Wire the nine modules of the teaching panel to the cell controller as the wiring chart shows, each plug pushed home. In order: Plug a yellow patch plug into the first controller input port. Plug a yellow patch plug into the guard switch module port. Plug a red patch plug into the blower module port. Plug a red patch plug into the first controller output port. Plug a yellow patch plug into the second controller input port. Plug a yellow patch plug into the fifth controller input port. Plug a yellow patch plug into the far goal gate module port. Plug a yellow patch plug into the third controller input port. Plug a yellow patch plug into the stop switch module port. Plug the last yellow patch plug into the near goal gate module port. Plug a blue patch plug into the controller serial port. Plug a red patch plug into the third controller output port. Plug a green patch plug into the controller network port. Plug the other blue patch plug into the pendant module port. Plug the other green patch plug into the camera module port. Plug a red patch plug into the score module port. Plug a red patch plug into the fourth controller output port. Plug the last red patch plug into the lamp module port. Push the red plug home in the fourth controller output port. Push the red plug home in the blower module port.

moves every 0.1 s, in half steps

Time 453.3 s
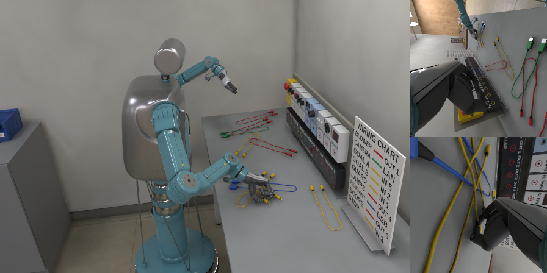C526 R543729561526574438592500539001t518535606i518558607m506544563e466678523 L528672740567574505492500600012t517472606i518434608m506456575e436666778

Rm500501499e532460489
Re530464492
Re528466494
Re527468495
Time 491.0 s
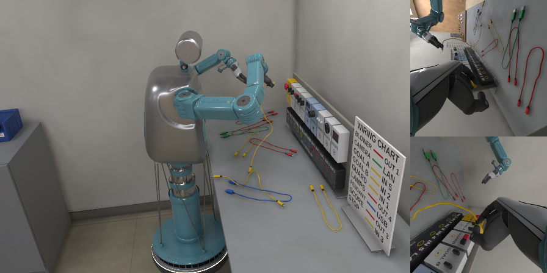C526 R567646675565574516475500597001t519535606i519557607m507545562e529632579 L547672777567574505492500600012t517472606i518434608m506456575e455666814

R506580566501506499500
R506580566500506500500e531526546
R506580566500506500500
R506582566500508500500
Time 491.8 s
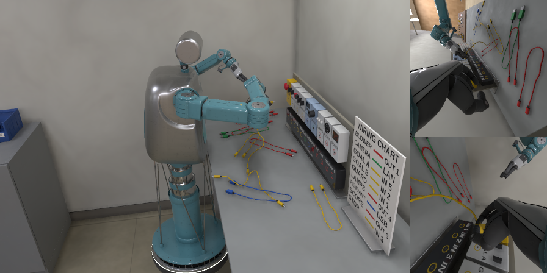C526 R569681704566575511484500599001t519535606i519557607m507545562e541649603 L547672777567574505492500600012t517472606i518434608m506456575e455666814

R507582565500508500500
R509582566500506500500
R513582565500506500500
R521580562501506499500
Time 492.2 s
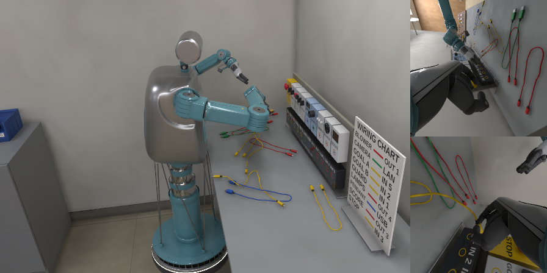C526 R571698719566575508489500599001t519535606i519557607m507545562e541661618 L547672777567574505492500600012t517472606i518434608m506456575e455666814

R541572550500506497500e492532558
R559562537
R561544520
R551528507
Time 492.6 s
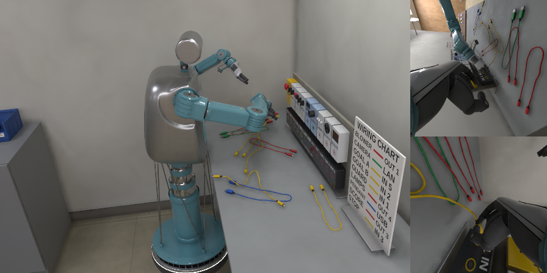C526 R582710726567574506491500600001t519535606i519557607m507545562e540665628 L547672777567574505492500600012t517472606i518434608m506456575e455666814

R533512501
R514504500t500512493i503487491
Rt499508496i502491494
Rt499505498i502493496
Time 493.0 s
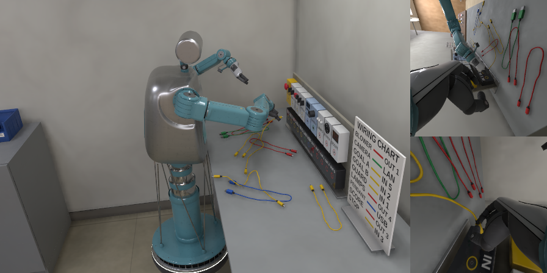C526 R585711726567574506491500600002t518534606i519557607m507545562e540665630 L547672777567574505492500600012t517472606i518434608m506456575e455666814

hold
hold
hold
R510504501496494516500
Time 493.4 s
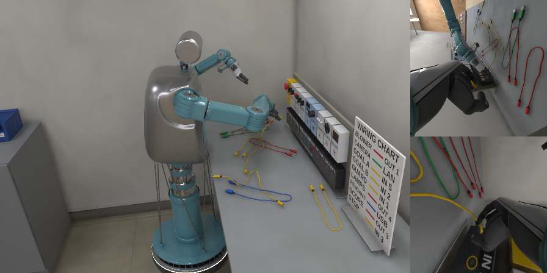C526 R585712726566575506490500600002t517534606i520557608m507545562e540665630 L547672777567574505492500600012t517472606i518434608m506456575e455666814

R520506502496490527500
R524502504499492521500t500507497i500493495
R520500502t500506498
R516498501
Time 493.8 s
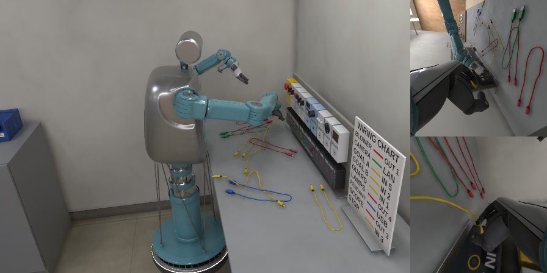C526 R589712726556583508485500599002t517534606i519557607m507545562e541660633 L547672777567574505492500600012t517472606i518434608m506456575e455666814

R511498503
R510500501
R510498501
R510498501
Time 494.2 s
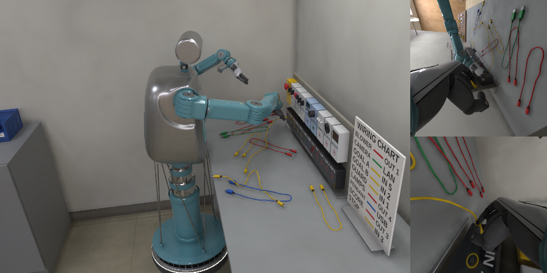C526 R591712727556583508485500599002t518534606i519557607m507545562e541660635 L547672776567574505492500600012t517472606i518434608m506456575e455666814

R510498501t501508496i502492495
Rt501509495i502491494
R507500498t500511495i502489494
Rt500513494i502488493
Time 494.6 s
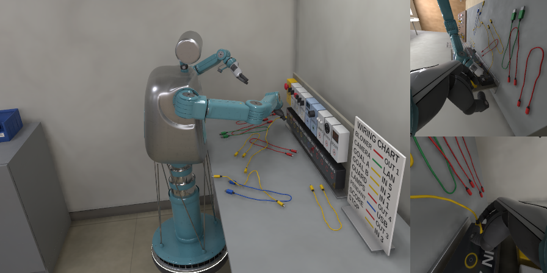C526 R592712727556583508485500599002t519534606i519557607m507545562e541660635 L547672777567574505492500600012t517472606i518434608m506456575e455666814

Rt500514493i503487492
Ri503486491
Rt500515492
hold
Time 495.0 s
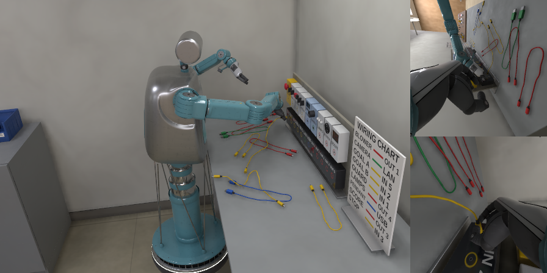C526 R592712727556583508485500599002t519534606i519557607m507545562e541660635 L547672777567574505492500600012t517472606i518434608m506456575e455666814

R507500496
R511500494
R514500494
R517500494
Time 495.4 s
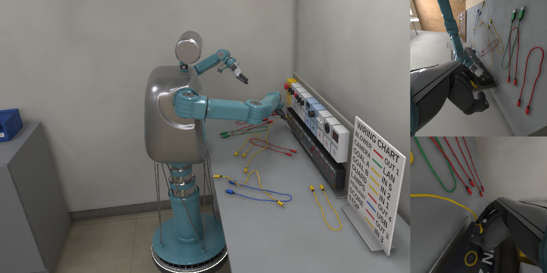C526 R593712727555583509485500599002t519534606i519557607m507545562e541660635 L547672777567574505492500600012t517472606i518434608m506456575e455666814

R518500495
R521500495
R524500495
R525498497
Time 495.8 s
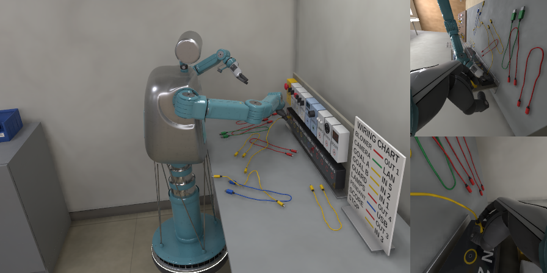C526 R594712727555583509485500599001t519535605i519557607m507545562e540660637 L547672777567574505492500600012t517472606i518434608m506456575e455666814

R523498497
R524498495
R524498495
hold
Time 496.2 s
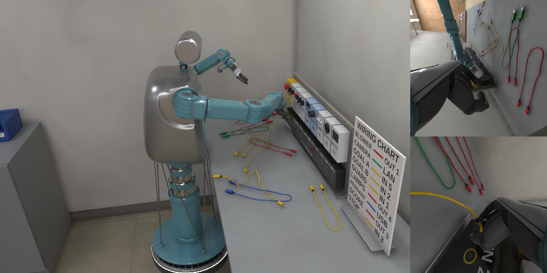C526 R595712727555583509485500599001t521535605i519557607m507545562e540660638 L547672776567574505492500600012t517472606i518434608m506456575e455666814

hold
hold
R515498495t499507497i501493496
R508500497500502500500t499500500i500499500
R504500498t500499500i500501500
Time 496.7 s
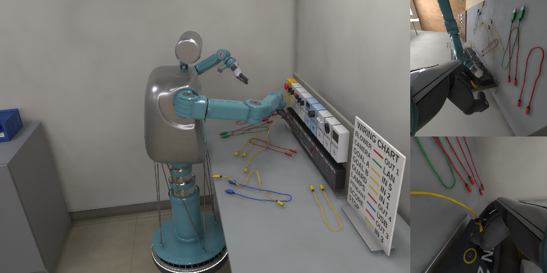C526 R595712727555583509485500599002t521535605i519558607m507545562e540660637 L547672776567574505492500600012t517472606i518434608m506456575e455666814

R499498499499500499500t500498501i500501500
R484492499500500486500t500497502i500502500
R465482497504500473500t500497500i500502500e509494459
R440466496505500480500t498494500i499507500m500499504e509494453
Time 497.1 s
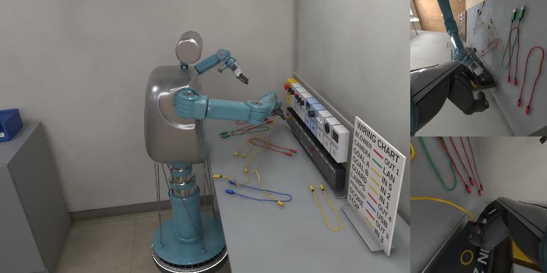C526 R590709726565575510485501599006t521531606i519560607m507545562e541660633 L547672777567574505492500600012t517472606i518434608m506456575e455666814

R426456490t497496500i499506500m500498507
R427452475m500498508
R434454454m500499507
R453462428m500500505
